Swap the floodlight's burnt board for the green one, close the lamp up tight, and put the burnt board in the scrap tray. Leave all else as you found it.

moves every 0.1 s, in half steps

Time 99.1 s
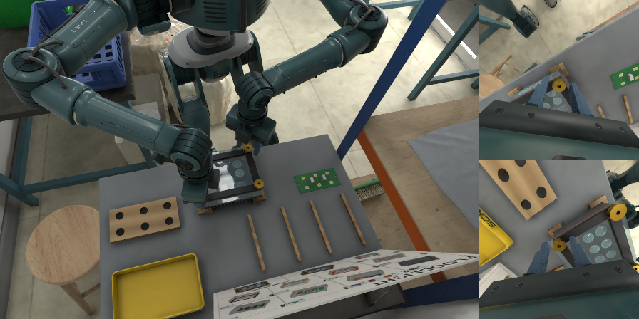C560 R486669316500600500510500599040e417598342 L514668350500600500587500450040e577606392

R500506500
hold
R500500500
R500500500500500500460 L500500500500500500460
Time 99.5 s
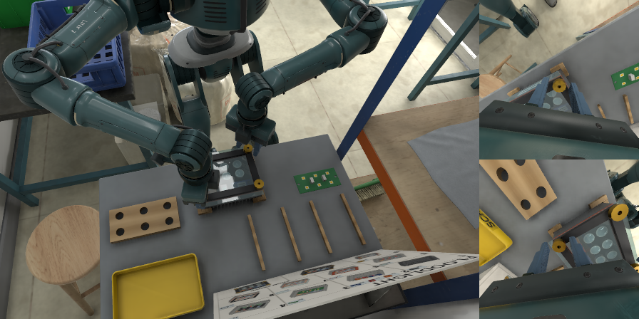C560 R486670316500600500510500599036e417599342 L514668351500600499587500450039e577606392

hold
hold
hold
hold
hold
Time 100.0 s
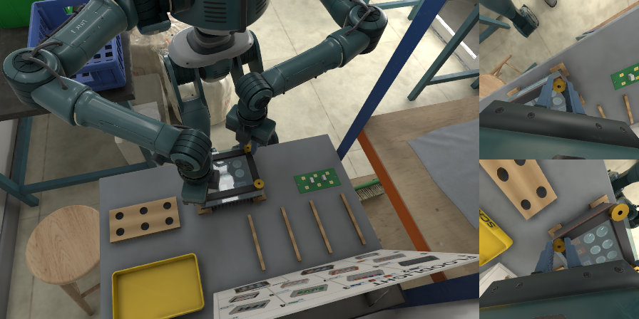C560 R486670316500600500510500599022e417599342 L514668351500600499587500450024e577606392

R500500500500456500500 L500500500502450500500
R500500500500410500500 L500500500502400500500
R500500500498394500500 L500500500500384502500
R500500502498394499500 L500500500500382502500
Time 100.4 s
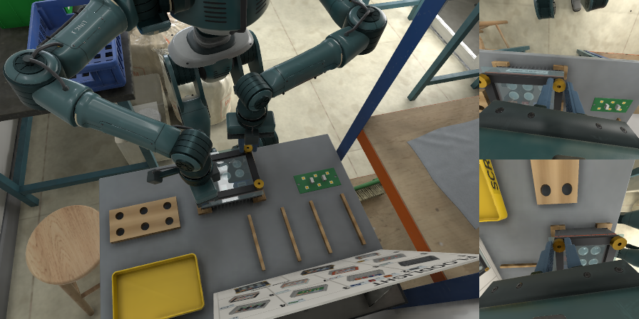C560 R486670315500600500449500586022e417599342 L514668351500600500598500518024e577607392

R500500502500392498500e502496500 L500500500500380502500
R500500502500394498500 L500500500500382500500
R500500502500394498500 L500500500500382500500
R500500502500392498500 L500500500500382502500
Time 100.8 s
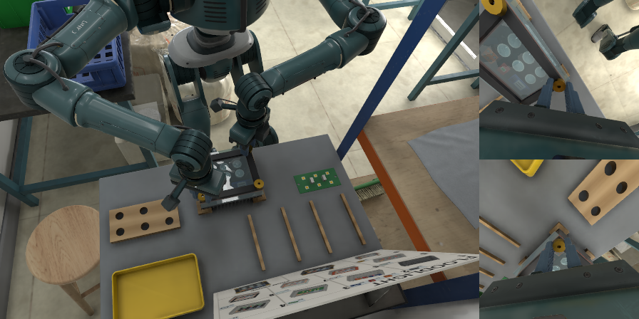C560 R486670315500600500403500523022e418599342 L514668350500600500547500588024e577607392

R500500502500392498500 L500500502500382502500
R500500502500392498500e500498500 L500500502500380500500
R499500502500394498500 L500500502500382500500
R499500502500394498500 L500500502500382500500
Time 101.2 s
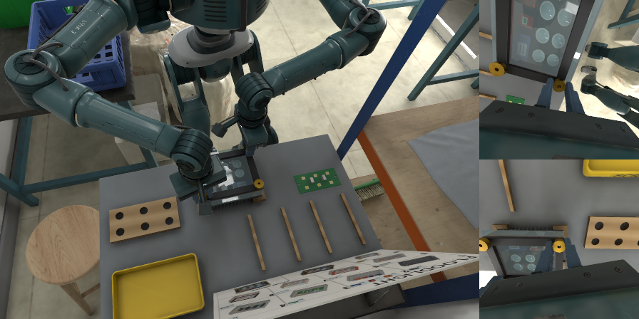C560 R487670315500600500416500445022e418599342 L514668350500600499460500592024e577608392

R499500502500392498500 L500500502502386500500
R498500500500388498500e500500500 L500500502502386500500
R498500500500386498500 L500500502502390500500
R498500500500382498500 L500500502502392501500
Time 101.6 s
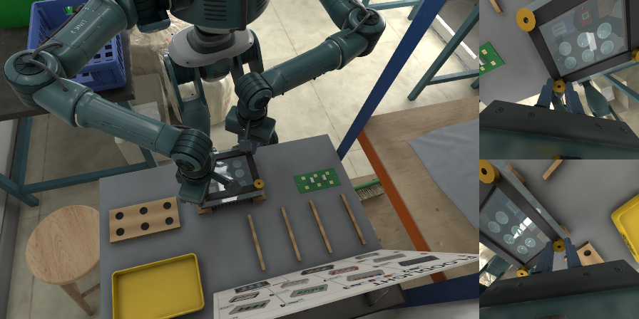C560 R487670316500600500487500401022e417599342 L514668350500600499405500530024e577608392

R498500500498382499500 L500500502500394502500
R498500500498382500500e500496500 L500500502500394502500e502504500
R498500500498382500500 L500500502502394501500e502514501
R498500500498382500500 L500500502502394501500
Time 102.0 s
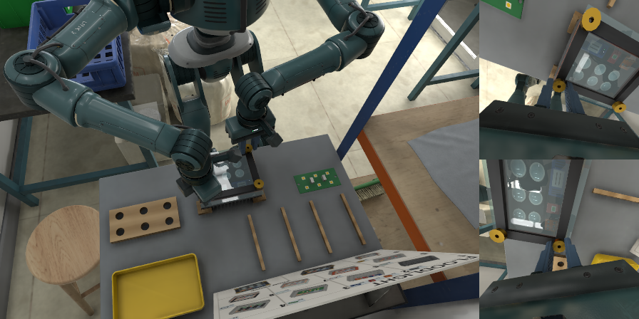C560 R487670316500600500569500428022e417600342 L514668350500600500412500453024e577610392

R498500499498382500500 L500500502500394502500
R498500499498380499500 L500500502500392500500
R500500498498382499500e500498500 L500500502500392500500
R500500498498384499500 L500500502500394502500
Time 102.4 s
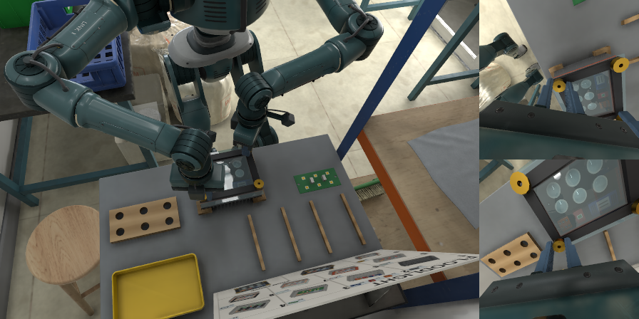C560 R486669316500600500600500509022e417600342 L514668350500600499474499403024e577611392

R500500498500380498500 L500500502500392502500
R500500498500398498515 L500502502502408500514
R500500500500482498511e498496500 L500502502502484500509e500504500
R500500500500572500500 L500500500500564500500
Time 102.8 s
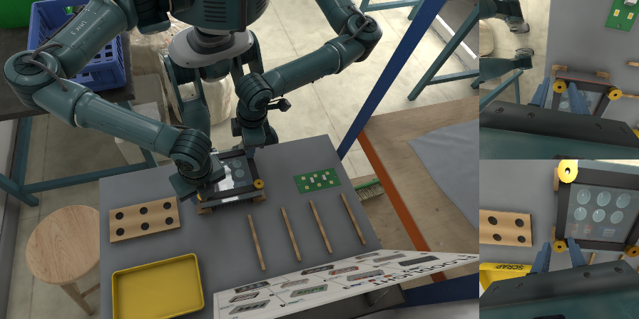C560 R486670316500600500589500545033e417600342 L514669351500600500508500400033e577613392

R500498500500612500500 L500498500498600500500
R502498500500616500500 L500498498500606500500
R500500500502618500500e502496500 L500500500500606500500
R500502500502618500500 L498500500500606500500
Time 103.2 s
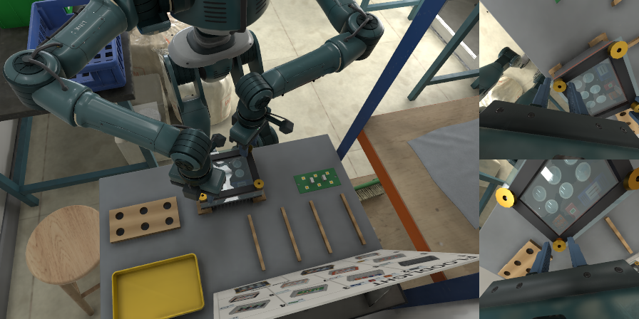C560 R486669315500600500591500459033e417600342 L514668351500600500434500425033e577611392

R500500500500618502500 L500500500498608500500
R500500500500618502500 L500500500498606500500
R500500500500618500500 L500500500500606500500
R500500500502618500500e500498500 L500500500500608500500
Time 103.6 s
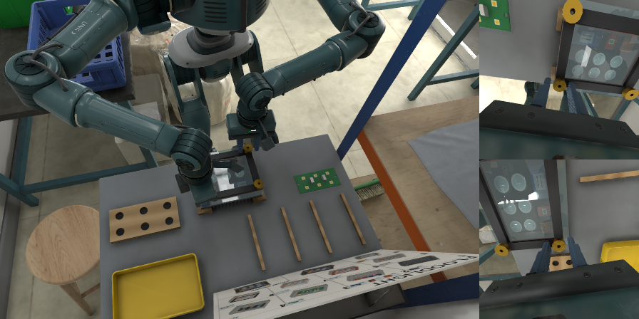C560 R486669316500600500526500403033e417600342 L514668351500600500400500496033e577610392

R500500500502618500500 L500500500500608500500
R500500500500618500500 L500500500500608500500
R500500502500618500500e502498500 L500500498498610500500
R500500500500616502500 L500500498498612500500
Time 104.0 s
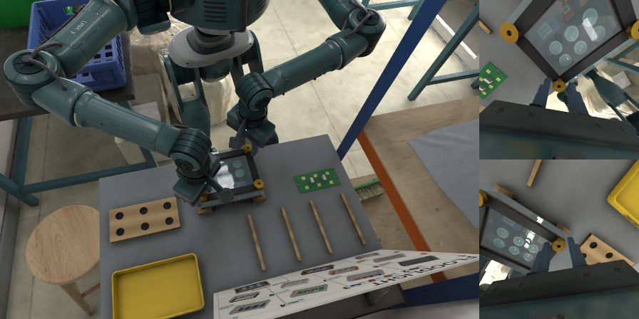C560 R486669316500600500441500419033e417599342 L514668350499600500429500571033e577608392

R500500500500610502500 L500500500500614500500
R500500500500608500500 L500500500500618500500
R500500500502606500500e502496500 L500500500498618500500
R500500500502606500500 L500500500498616500500
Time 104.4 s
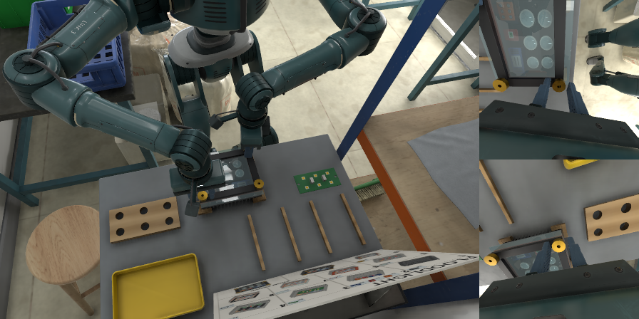C560 R486669316500600500401500487033e417599342 L514668351499600500510500600033e577608392

R500500500500606500500 L500500500500618498500
R500500500500608502500 L500500500500620498500
R500500500502606501500 L500500500500618500500
R502500500500606500500e502494500 L500500500500618500500
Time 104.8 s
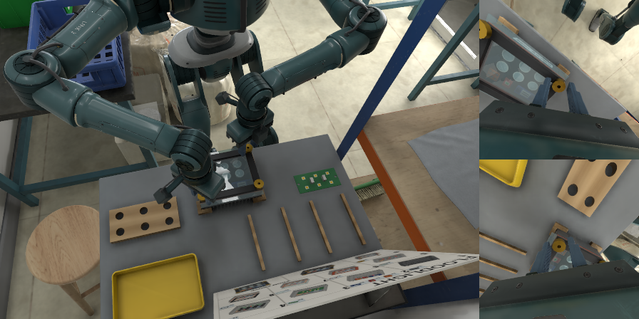C560 R486669316500600500417500555033e417600342 L514668351500600500577500563033e577607392

R500500500500608500500 L500500500500618500500
R500498502502606500500 L500500500500618500500
R500500500502606500500 L500500500500618500500
R500500500500592502467 L500500500500602500467
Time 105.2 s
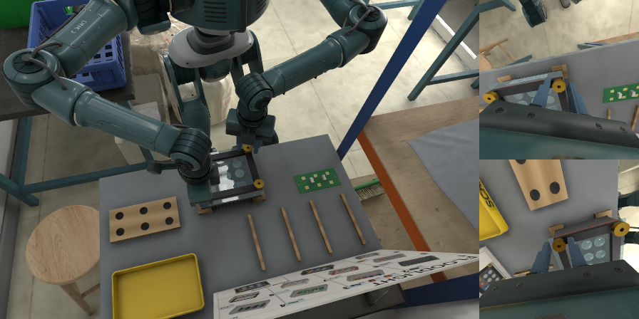C560 R486669316500600500491500600032e417599342 L514668351500600500595500470033e577606392

R500500500500518502500 L500500500500520500500
R500500500500438500500e502496500 L500500500500432500500
R500500500500400498500 L500500500500390500500
R500500500500394498500 L500500500500382500500
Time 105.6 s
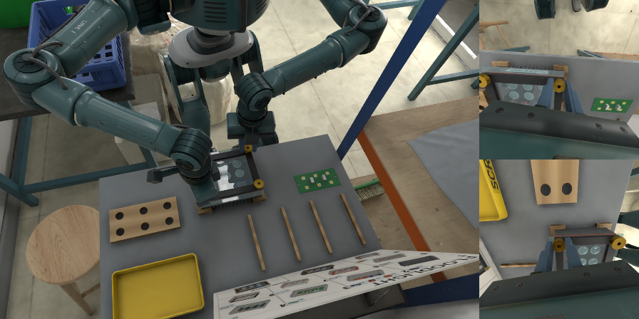C560 R486669316500600500449500586023e417599342 L514668351500600500598500518022e577606392

R500500500498392499500 L500500500500380500500
R500500500498394500500e502496500 L500500500500382500500
R500500500498392499500 L500500500500382500500
R500500500500394498500 L500500500500384502500
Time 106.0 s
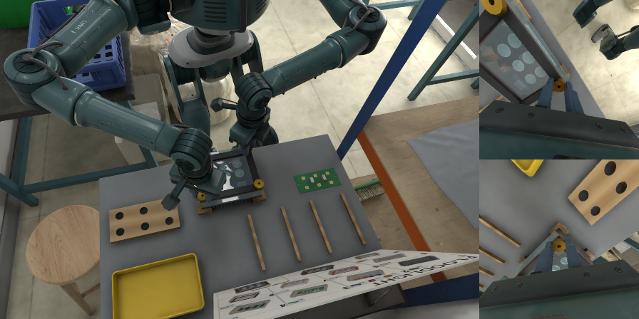C560 R486669316500600500403500522023e417599342 L514668350500600499547500588022e577607392

R500500500500394498500 L500500502500382502500
R500500500500394498500e500500500 L500500502500382502500
R500500500500394498500 L500500502502382501500
R500500500500394498500 L500500502502382501500
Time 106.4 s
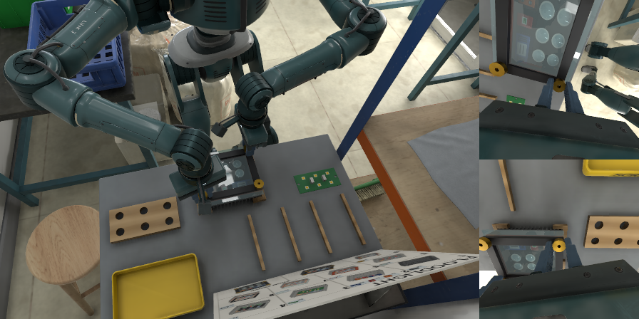C560 R486669316499600500416500445023e418599342 L514668350500600499461500592022e577607392

R500500500500392498500 L500500502502384500500
R500500500500388498500e500498500 L500500502502386500500
R500500500500384498500 L500500502502390501500e500508500
R500500500500382498500e500500500 L500500502502392501500
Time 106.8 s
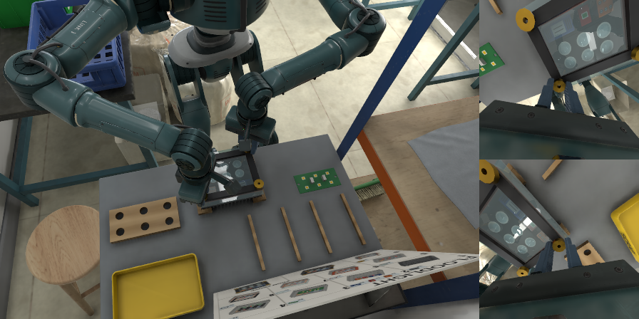C560 R486669316500600500487500401023e417600342 L514668350500600499405500531022e577608392

R500500500500382498500 L500500502502392501500e502510501
R500500500498382499500e502498500 L500500502502392500500
R500500500498380499500 L500500502502392501500
R500500500498382499500 L500500502500394502500
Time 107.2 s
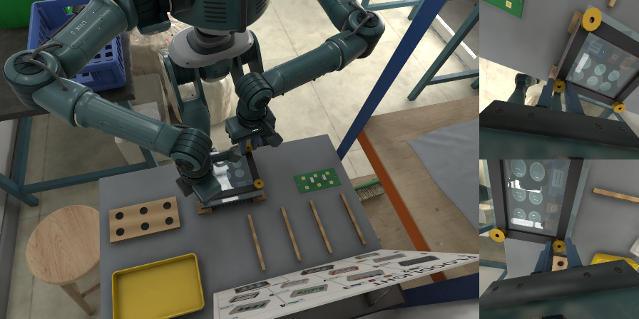C560 R486669316500600500570500428023e417600342 L514668350500600500412500452022e577610392

R500500500498384499500 L500500502500394500500
R500500500498382500500e502498500 L500500502500394500500
R500500500500380498500 L500500502500394502500
R500500500500382498500 L500500502502394501500
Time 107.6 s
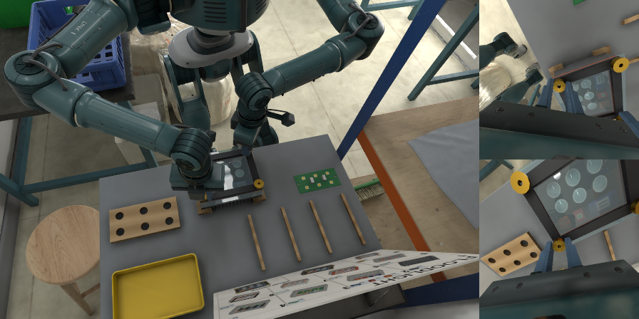C560 R486669316500600500600500498023e417600342 L514668350500600499464499407022e577611392

R500500500500382498500e502498500 L500500502502392501500
R500500500500398498514 L500500502502408500515
R500500500500480500510 L500500502500482500511
R500500500500562500500 L500500500500556500500
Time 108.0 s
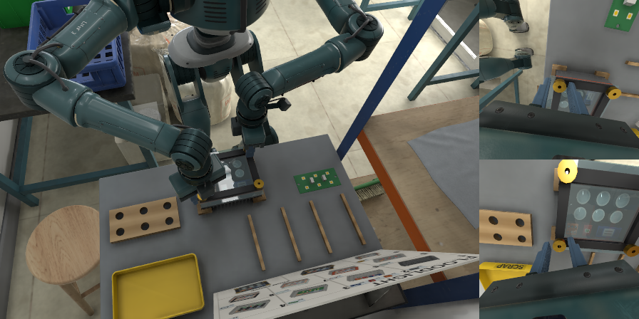C560 R486669316500600500588500547033e417600342 L514668351500600499509499400033e577612392

R500500500500562500500 L500500500500556500500
hold
R500500500500504500500 L500498500500504500500
hold
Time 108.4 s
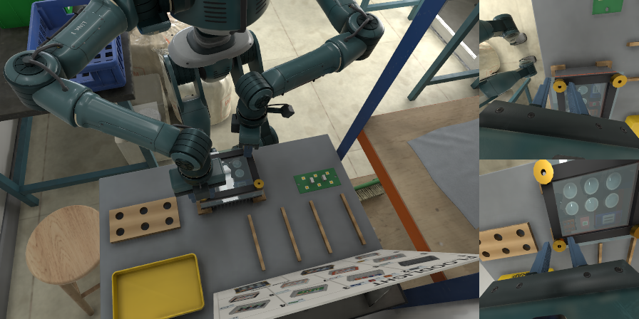C560 R486669316500600500596500528033e417600342 L514668351500600500491499400033e577611392

hold
hold
R500500500500548500500 L500500500500544500500
R500500500500600500500e502494500 L500500500500590500500
R500500500502616500500 L500500500500604500500
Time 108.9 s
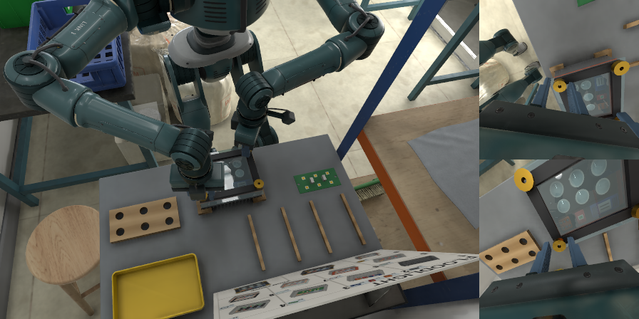C560 R486669316500600500600500503033e417600342 L514668351500600500469500405033e577611392

R500500500502618500500 L500500500500606500500
R500500500500618502500 L500500498500606500500
R500500500500620502500 L500500498498608500500
R500500500500618500500e502496500 L500500500498606500500
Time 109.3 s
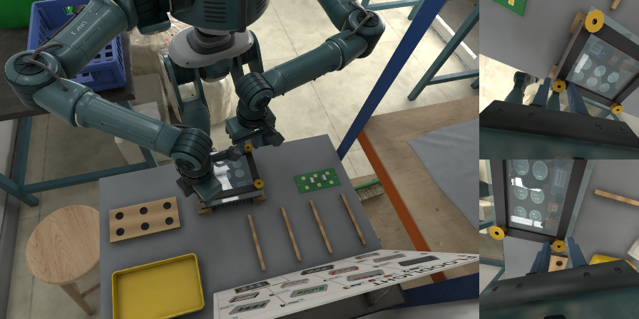C560 R487669316500600500555500417033e417600342 L514668350499600500406499467033e577609392

R500500500500616500500 L500500502500606500500
R500500500502618500500 L500500500500608498500
R500500500502618500500 L500500500498608500500
R500500500500616500500e502496500 L500500500500608500500
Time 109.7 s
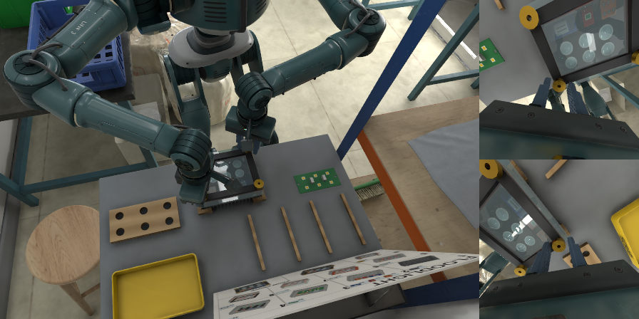C560 R486669315500600500470500405033e417600342 L514668351500600500411500546033e577608392

R500500500500614502500 L500500500500612500500
R500500500500610502500 L500500500500616500500
R500500500500608500500 L500500500498616500500
R500500500500608500500e502494500 L500500500498618500500
